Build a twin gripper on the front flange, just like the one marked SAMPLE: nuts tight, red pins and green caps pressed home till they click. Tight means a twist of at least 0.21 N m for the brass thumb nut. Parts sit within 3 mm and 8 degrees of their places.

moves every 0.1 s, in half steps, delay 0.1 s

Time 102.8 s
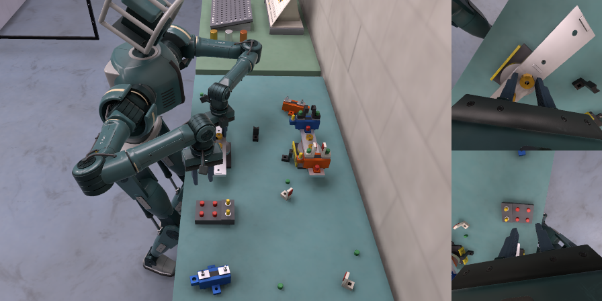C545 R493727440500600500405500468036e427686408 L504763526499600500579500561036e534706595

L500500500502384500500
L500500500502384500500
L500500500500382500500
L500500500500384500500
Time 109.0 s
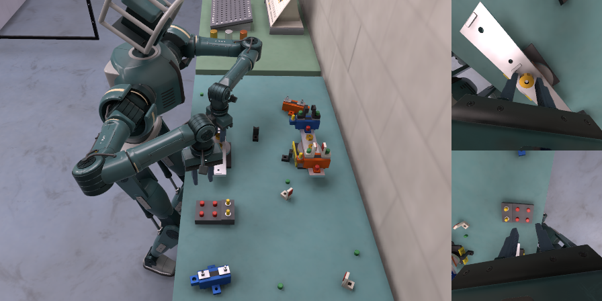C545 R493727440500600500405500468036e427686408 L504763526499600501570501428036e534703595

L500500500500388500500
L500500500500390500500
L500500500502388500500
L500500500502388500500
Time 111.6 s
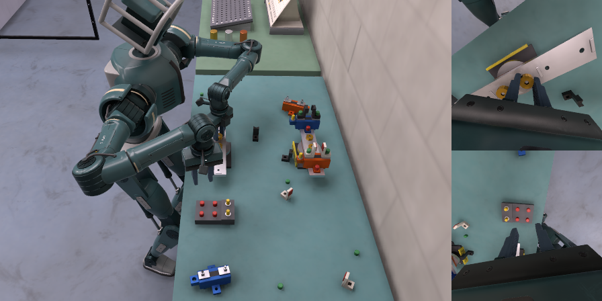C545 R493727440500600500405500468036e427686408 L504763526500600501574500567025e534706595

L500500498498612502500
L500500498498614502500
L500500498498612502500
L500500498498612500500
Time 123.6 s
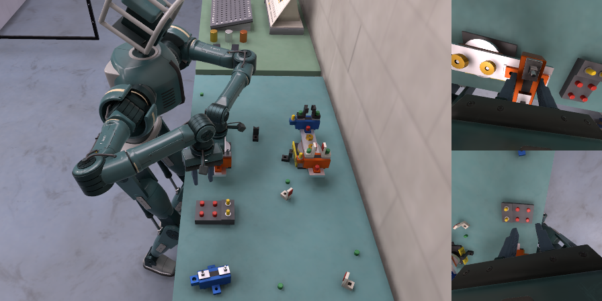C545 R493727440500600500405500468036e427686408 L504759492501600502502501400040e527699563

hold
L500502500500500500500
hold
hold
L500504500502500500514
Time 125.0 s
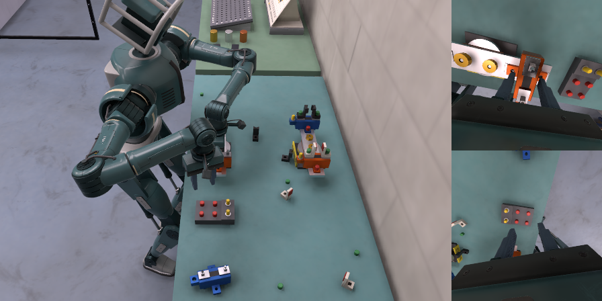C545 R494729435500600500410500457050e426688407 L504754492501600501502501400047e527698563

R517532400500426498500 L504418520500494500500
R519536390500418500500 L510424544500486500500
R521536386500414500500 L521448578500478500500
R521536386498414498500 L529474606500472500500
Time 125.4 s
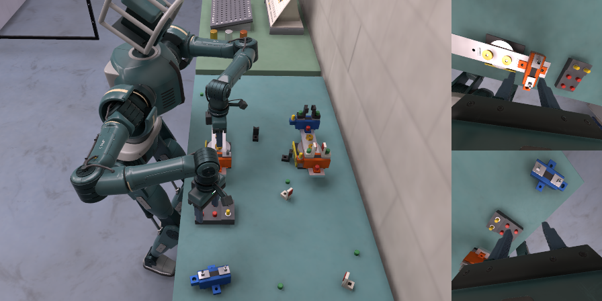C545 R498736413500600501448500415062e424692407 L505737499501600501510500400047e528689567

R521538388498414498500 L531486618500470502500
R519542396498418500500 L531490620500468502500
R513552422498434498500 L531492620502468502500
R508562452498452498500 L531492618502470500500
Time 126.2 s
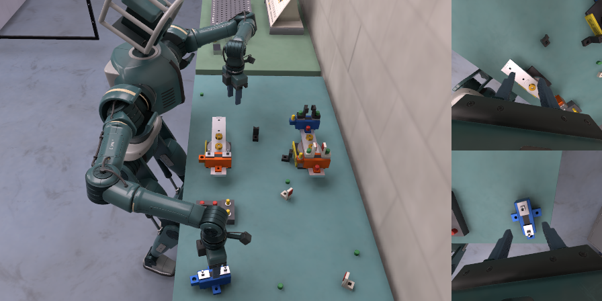C545 R503755385499600500524500403062e432693407 L519732551501600500554499416047e528689621

L531492618502470500500
L533490620500468500500
L531490618500468500500
L531490616500470500500
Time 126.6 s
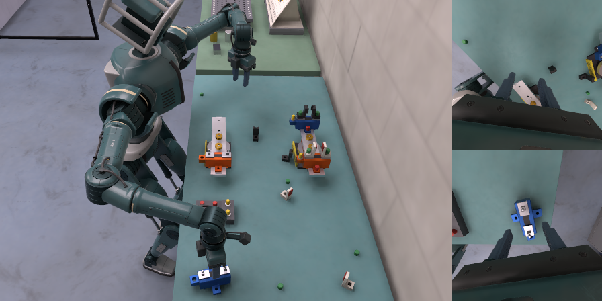C545 R503756385500600500524500403062e431694406 L526730578500600499572499431047e513692647

L531492614502472500500
L529492602502474500500
L521494574500480500500
L514498548500488500500
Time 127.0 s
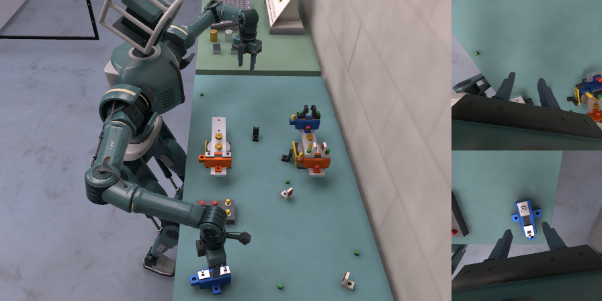C545 R503756385500600500524500403062e431694406 L532727603500600499586499449047e493696663

L506500522502494500500
L502500506
hold
hold
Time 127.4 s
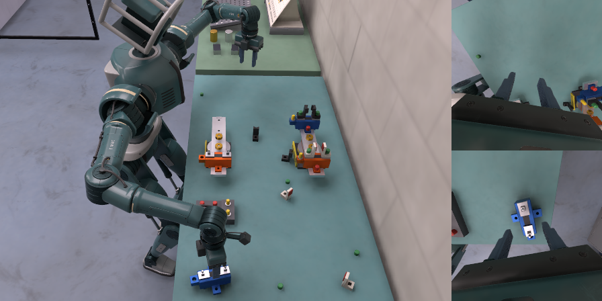C545 R503756385500600500524500403062e431694406 L533727606500600500587500451047e492697664

R500516500
R500532500
R498542500
R498548500
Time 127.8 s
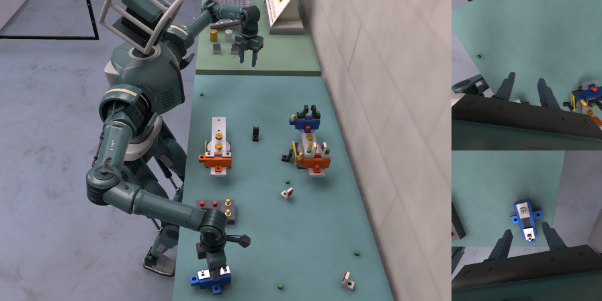C545 R503760385500600500524500403062e432694406 L533727606500600500587500451047e492697664

R500550500
R500546500e508516498
R500540500
R498534500
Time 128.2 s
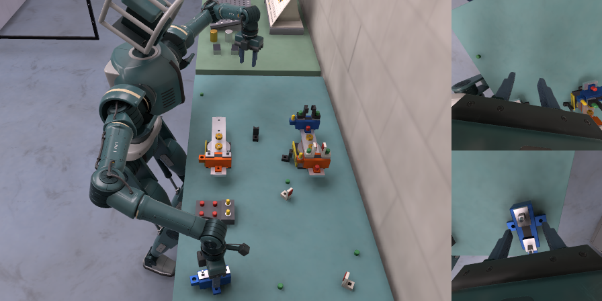C545 R503771385500600500524500403062e433697406 L533727606500600500587500451047e492697664

R500518500
hold
hold
R500500500500502500460
R500500500500502500460
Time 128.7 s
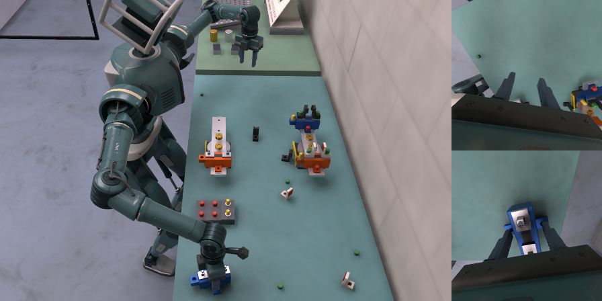C545 R503774385500600500524500403062e434698406 L533727606500600500587500451047e492697664

R500500500500500500460
R500500500500500500460
R500500500500500500460
hold
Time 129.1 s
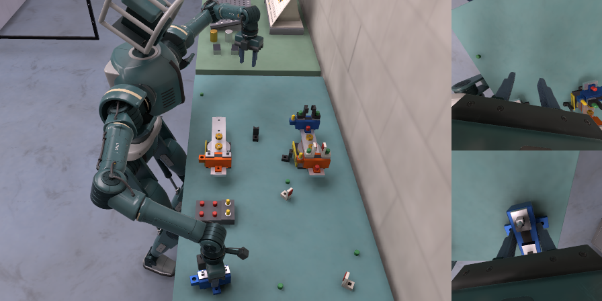C545 R503774385500600500523500403040e434698406 L533727606500600500587500451047e492697664

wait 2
R500484500
R500466500
R502438500
R502418502
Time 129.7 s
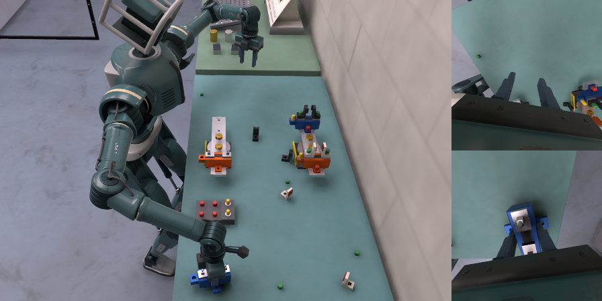C545 R503771385500600500524500403040e433698406 L533727605500600500587500451047e492697664

R502408504
R502410508
R502412522
R502414540500502500500
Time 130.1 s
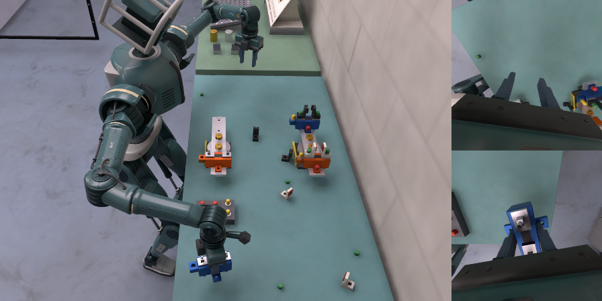C545 R503753386500600500524500403040e431695406 L533727605500600500587500451047e492697664

R501428564500504500500
R501444586500504500500
R501466604500504500500e494486502
R501484614502504500500
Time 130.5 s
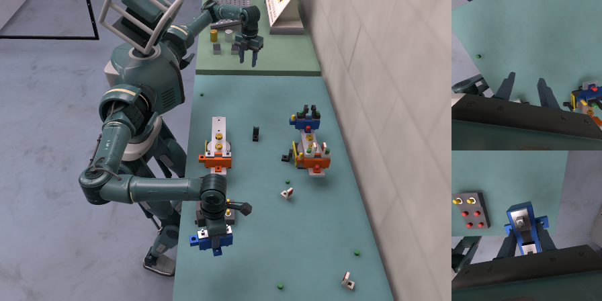C545 R503737399500600499521499402040e429693406 L533727605500600500587500451047e492697664

R501492620502504500500
R501498622502504502500
R501498620500504502500
R501498622500506500500
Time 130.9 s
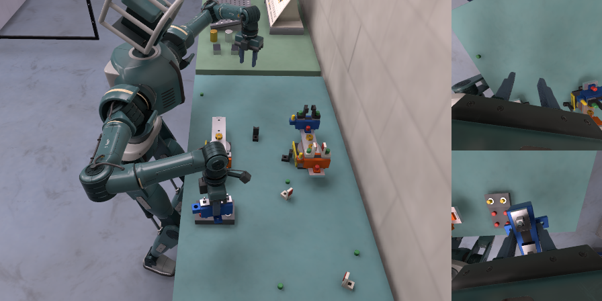C545 R503736425500600499518499402040e431691407 L533727605500600500587500451047e492697664

R501498624502506500500
R501498622502504500500e560464515
R501498622502504500500e568458521
R501496622502504500500e576456529
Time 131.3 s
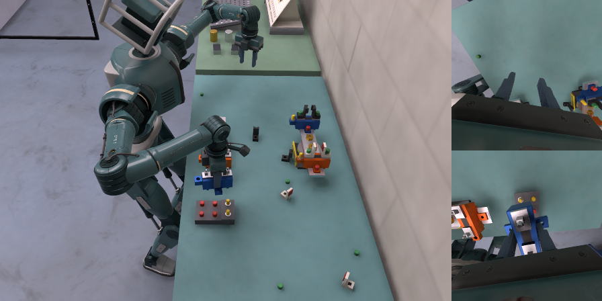C545 R503736451500600499514499401040e442685409 L533727605500600500587500451047e492697664

R501498624502504500500e586456539
R501498622502506500500e590458549
R501498622e591458561
R501498622502504500500
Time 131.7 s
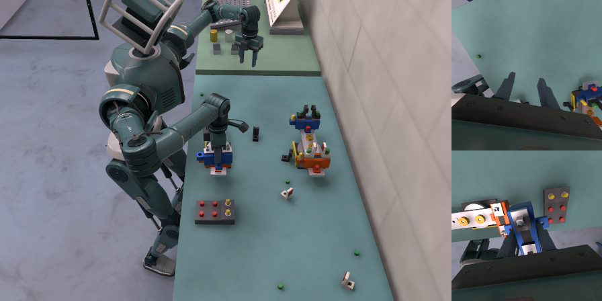C545 R503735478500600499511499401040e460675417 L533727605500600500587500451047e492696664

R501496624502506500500
R501496622
R501498624502504500500
R501498624502506500500e569474609
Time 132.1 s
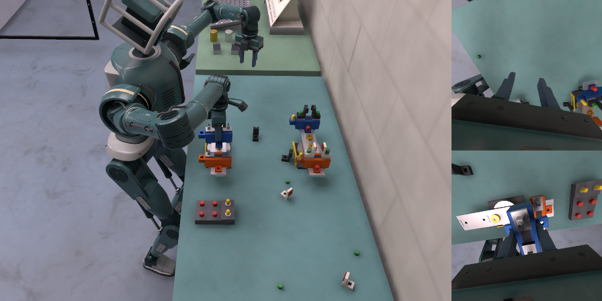C545 R503735504500600499508499400040e479667434 L533727606500600500587500451047e492697664

R501498626502506500500e559478613
R503502622502504500500e549488612
R501522610502504500500
R501542596502504500500
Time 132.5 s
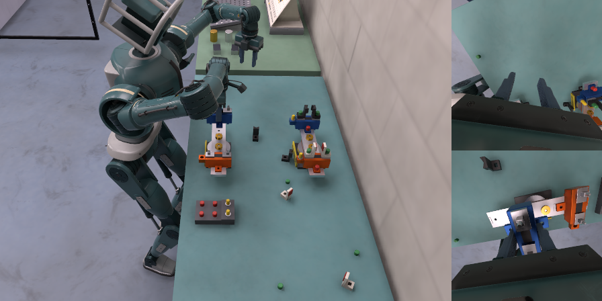C545 R503736531500600499504499400040e492663459 L533727606500600500587500451047e492697664

R501564566
R500578540502502500500
R500566518
R500542506
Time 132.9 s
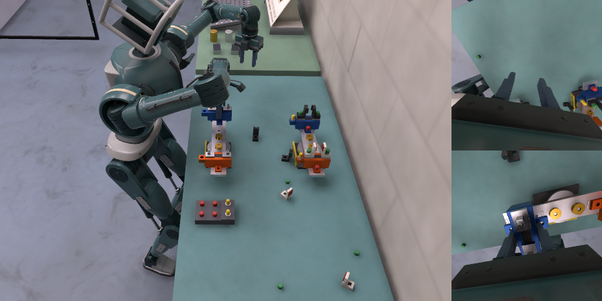C545 R502751546499600499502499400040e500670477 L533727606500600500587500451047e492697664

R500518502
hold
hold
R498500500
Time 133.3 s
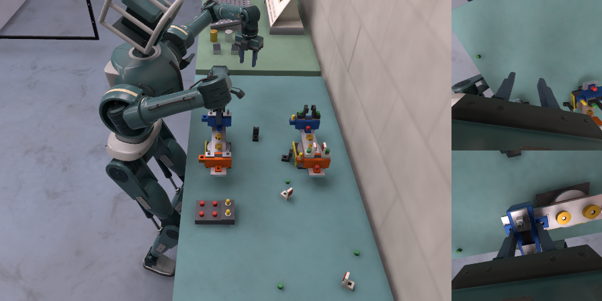C545 R503755546500600500501500400040e501671477 L533727606500600500587500451047e492697664

R498504500
R498502500
hold
hold
R498498500
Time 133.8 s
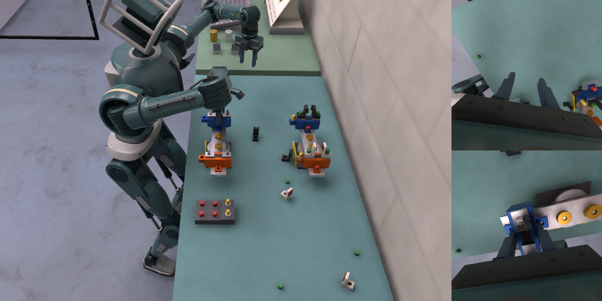C545 R502756546500600500501500400040e501672477 L533727606500600500587500451047e492697664

R498502500
R498504500
R500506500
R500506500
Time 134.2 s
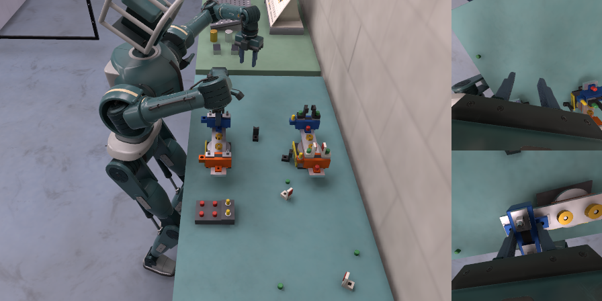C545 R502757546499600500501500400040e501672477 L533727606500600500587500451047e492697664

R500508500
hold
hold
hold
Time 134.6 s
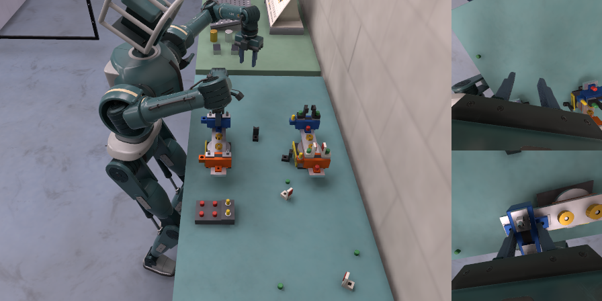C545 R502758546500600501501501400040e501672478 L533727605500600500587500451047e492697664

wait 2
R500502500
R500498498
R502498496
R502500496
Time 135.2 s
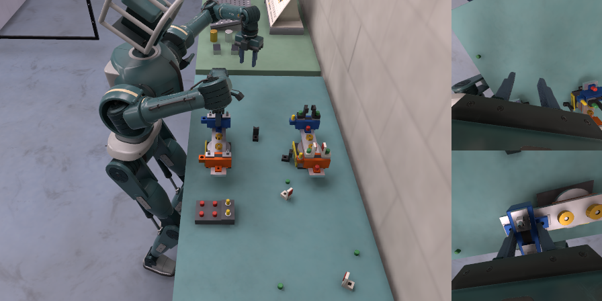C545 R502758546500600500502500400040e501672477 L533727606500600500587500451047e492697664

R502500496
R500500498
R500500500
R500502500
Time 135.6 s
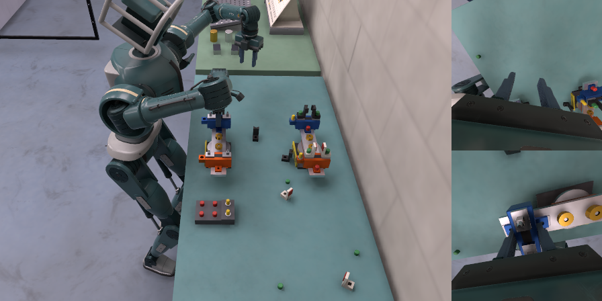C545 R502758546499600500502500400040e501673477 L533727606500600500587500451047e492697664

hold
hold
R500504500500500500514
R500504500500500500507
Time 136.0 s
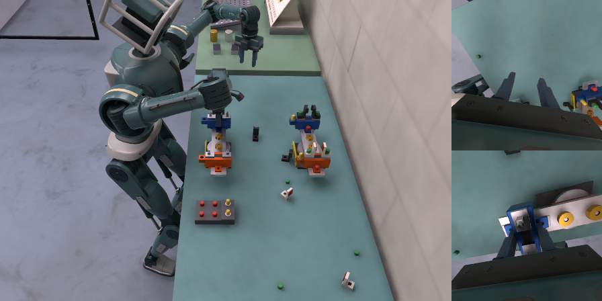C545 R502758546500600500501500400040e502673478 L533727606500600500587500451047e492697664

hold
hold
hold
hold
R500484500
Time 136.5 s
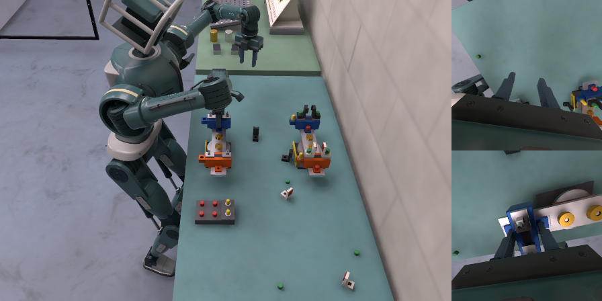C545 R502759546500600500501500400047e502673478 L533727606500600500587500451047e492697664

R500466500
R500444500
R500428498
R500422484
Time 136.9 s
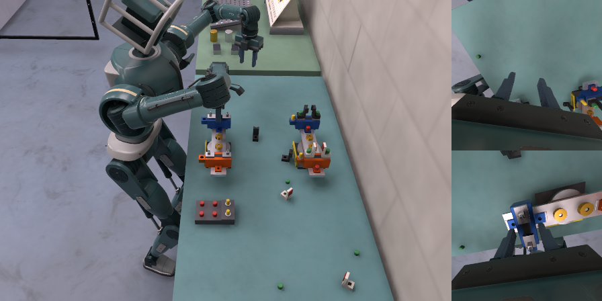C545 R502749546500600500502500400047e500670476 L533727606500600500587500451047e492697664

R500428464
R501458430
R499492400
R499510386
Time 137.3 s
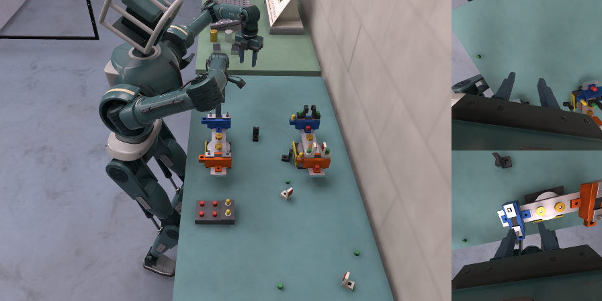C545 R502737535500600500502500400047e495664465 L533727606500600500587500451047e492697664

R499514382500500500500e451510394
R499514386
R499514386
R499516382
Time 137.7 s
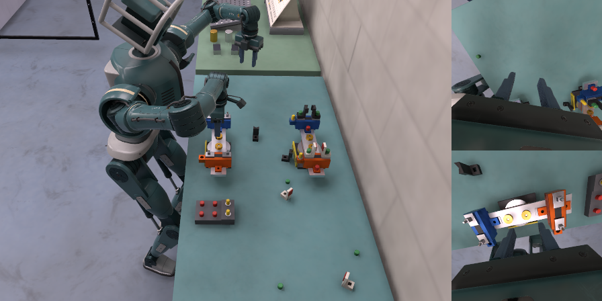C545 R502740506500600501501501400047e481668435 L533727606500600500587500451047e492696664

R499516384
R499514384
R501514384e411536433
R499514384e409534445
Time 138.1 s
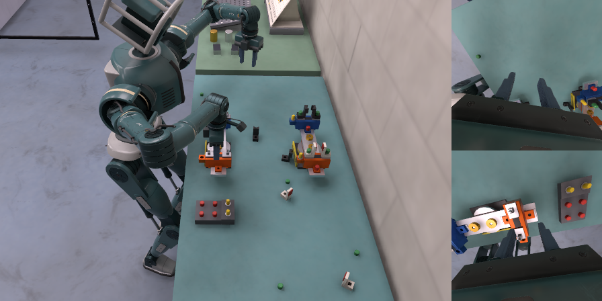C545 R502743483500600501501501400047e467675421 L533727606500600500587500451047e492696664

R499514382e408538453
R501514386
R501518388
R501532398
